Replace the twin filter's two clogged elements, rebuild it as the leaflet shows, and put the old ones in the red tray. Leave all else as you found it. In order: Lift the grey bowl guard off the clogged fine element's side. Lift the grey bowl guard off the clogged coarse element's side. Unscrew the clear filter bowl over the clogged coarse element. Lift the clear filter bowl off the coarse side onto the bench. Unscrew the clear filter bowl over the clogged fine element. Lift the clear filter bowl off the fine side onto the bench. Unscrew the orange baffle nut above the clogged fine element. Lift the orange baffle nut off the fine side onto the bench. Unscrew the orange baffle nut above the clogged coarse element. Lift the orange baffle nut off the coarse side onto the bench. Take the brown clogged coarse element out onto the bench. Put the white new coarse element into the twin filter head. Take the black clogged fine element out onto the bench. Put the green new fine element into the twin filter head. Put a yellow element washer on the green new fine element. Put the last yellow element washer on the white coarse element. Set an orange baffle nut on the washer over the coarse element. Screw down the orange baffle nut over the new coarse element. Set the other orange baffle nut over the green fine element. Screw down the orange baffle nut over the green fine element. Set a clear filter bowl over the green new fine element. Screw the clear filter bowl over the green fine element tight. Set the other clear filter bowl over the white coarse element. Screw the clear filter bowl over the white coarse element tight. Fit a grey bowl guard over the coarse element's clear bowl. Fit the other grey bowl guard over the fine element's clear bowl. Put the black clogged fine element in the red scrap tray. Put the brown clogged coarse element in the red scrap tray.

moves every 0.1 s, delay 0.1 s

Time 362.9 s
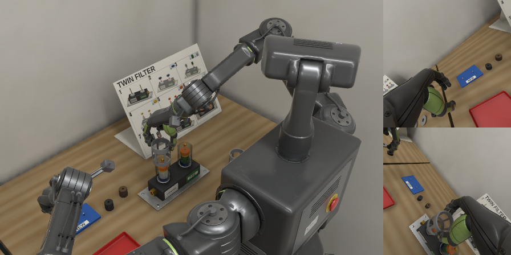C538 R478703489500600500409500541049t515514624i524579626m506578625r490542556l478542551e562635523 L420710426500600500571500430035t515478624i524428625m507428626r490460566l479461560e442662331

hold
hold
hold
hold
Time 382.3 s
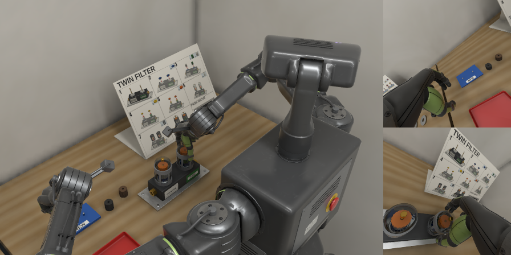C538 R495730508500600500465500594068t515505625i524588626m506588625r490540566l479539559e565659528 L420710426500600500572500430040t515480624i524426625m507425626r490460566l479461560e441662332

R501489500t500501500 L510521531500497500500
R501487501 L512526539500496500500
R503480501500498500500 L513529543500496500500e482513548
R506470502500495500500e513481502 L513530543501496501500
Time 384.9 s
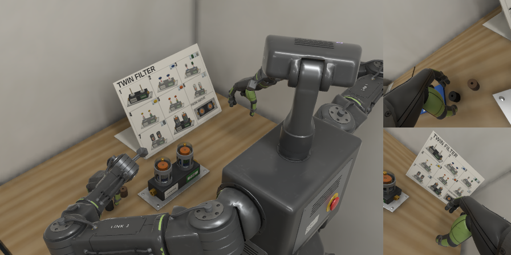C538 R544709540500600500429500570067t515506625i524588626m506588625r490540566l479539559e639661511 L434748473500600500582500443055t515488624i524418625m507418626r490460566l479461560e434683386

hold
R500499498 L501504498t500487500i500512500m500512500
L501508498
L501510498t500488500i500512500m500513500
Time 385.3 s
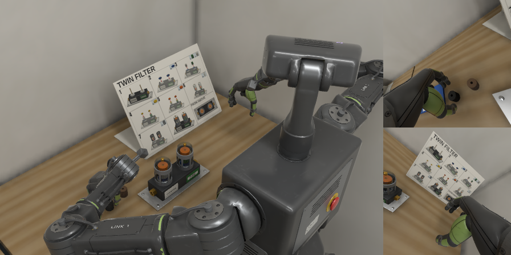C538 R544709540500600500429500570067t515506625i524588626m506588625r490540566l479539559e639661511 L434750473500600500582500443037t515479624i524427625m507427626r490460566l479461560e435684386

L500510498t500491500m500506500
L500508498t500498500i500505500m500506500
L500504499t500497500i500504500
L500501499t500498499i499502500m499503499
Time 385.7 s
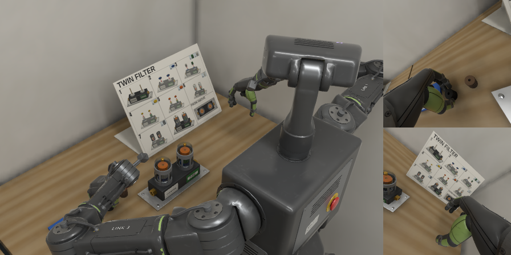C538 R544709540500600500429500570067t515506625i524588626m506588625r490540566l479539559e639661511 L434753473500600500582500443023t515473625i524435626m507435626r490460566l479461560e435686386

Lt500493498i499502499m499503498r500499498l500500498
Lt500493498i499502499r500500497l501500497
Lt500492498i500503499m500503499r500500497
Lr500500497l501499497
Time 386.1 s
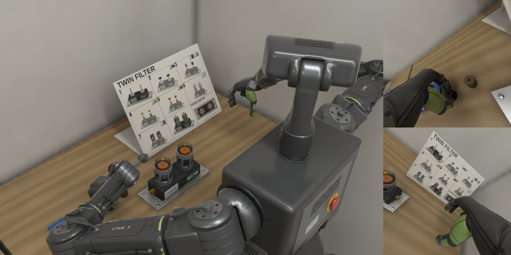C538 R544709540500600500429500570067t515506625i524588626m506588625r490540566l479539559e639661511 L434753473500600500582500443021t515471624i524435625m506435625r490460563l479461557e435686386

Li500504499m500504499r500500497
Lr500500497l500500498
Lr500500497l500500498
hold
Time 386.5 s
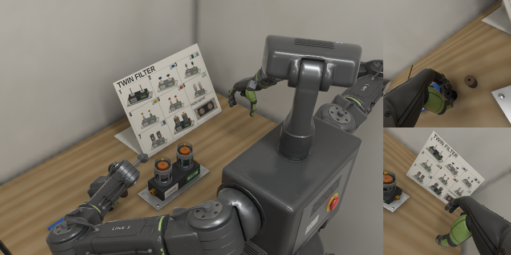C538 R544709540500600500429500570067t515506625i524588626m506588625r490540566l479539559e639661511 L434753473500600500582500443021t515471624i524435625m506435625r490460559l479460553e435686386

Lr500499497l500499498
L500499498
L499500497
Lr499499499l500499499
hold
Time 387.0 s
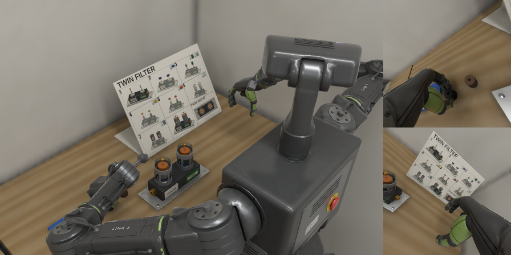C538 R544709540500600500429500570067t515506625i524588626m506588625r490540566l479539559e639661511 L434753473500600500582500443021t515471624i524435625m506435625r490459557l479459552e435686385

L500499499
Li499504499r500499499
L500497499
L500494499
L502488491500499500500
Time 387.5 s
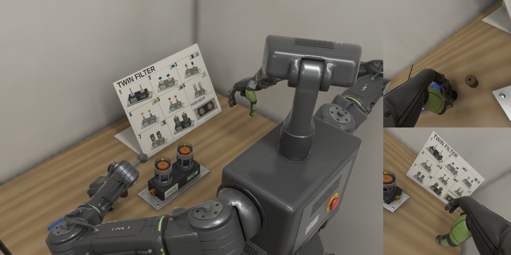C538 R544709540500600500429500570067t515506625i524588626m506588625r490540566l479539559e639661511 L434752473500600500582500443021t515471624i524435625m506435625r490458556l478458551e435686385

L507481478500497500500
L511481464501496500500
R500498498 L514487453501495500500e496492465
L516493447500495500500t500490498i499505499m500505498r500499499
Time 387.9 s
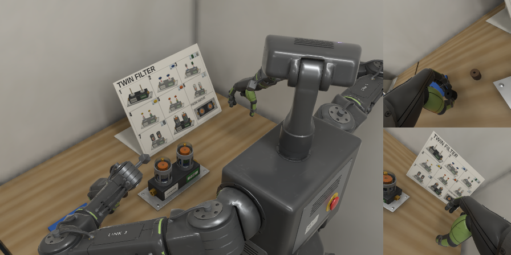C538 R544709540500600500429500570067t515506625i524588626m506588625r490540566l479539559e639661511 L438746459500600500585501448021t515471624i524435625m506435625r490458556l478458551e433683374

L516495447500495500500t500489498m500506498
L516496447499495500500t501489497
L517496447499494499500t501488497i499506498
L515499452500495499500e507493465
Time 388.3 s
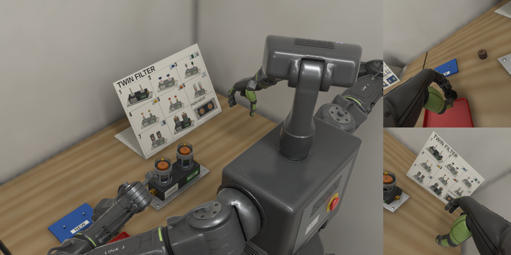C538 R544709540500600500429500570067t515506625i524588626m506588625r490540566l479539559e638661511 L445744437500600500589500455020t515471624i523435625m506435625r490457556l478458551e434681357

L512505462500496500500
L508507475
L504504489499499499500t500493498i500504499m500505499
L501501497
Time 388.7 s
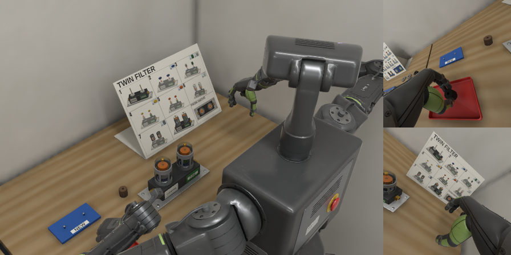C538 R544709540500600500429500570067t515506625i524588626m506588625r490540566l479539559e638661511 L448746426500600500591500458020t515471624i524436625m506435625r490457556l478458551e436680348

hold
hold
hold
L499509499
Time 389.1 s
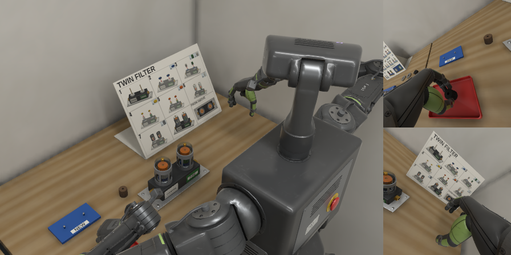C538 R544709540500600500429500570067t515506625i524588626m506588625r490540566l479539559e638661511 L448746426500600500591500458021t515472624i524436625m506436626r490457556l478458551e436680348

L498517499
L498516498t501491498i499504499
L499509499
L500503499m500505498
